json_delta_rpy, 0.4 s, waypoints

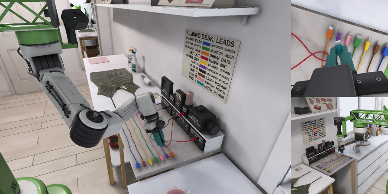R 767 -214 878, 20 -37 -91, -89 -46 0, 15. Base. Camera 473 -799 1492, 30 82 -48, 94 -35 -1

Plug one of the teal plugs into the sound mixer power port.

{"arm": {"position": {"x": 42.4, "y": 11.8, "z": 6.7}, "rotation": {"roll": 0.0, "pitch": 0.0, "yaw": 27.2}, "grip": 0.00}, "base": {"forward": 0.1, "left": 0.0, "turn_left": 0.0}}
